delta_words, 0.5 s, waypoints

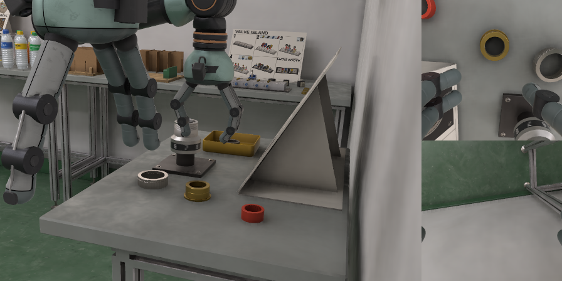R -90 107 340, 0 100 0, 39 0 92, 126, tips 0 -75 146, 12 74 147, -12 74 147. L 0 200 791, -1 100 0, -96 -1 28, 58, tips 0 38 145, 12 -37 146, -12 -37 146. Base. Camera 1170, 1 27 96, 100 -4 0

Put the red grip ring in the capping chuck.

R right 0 L right 81 down 74 near 105 tipnear 1 cw 5 open 3t500501500i500498500m500498500 B500500500
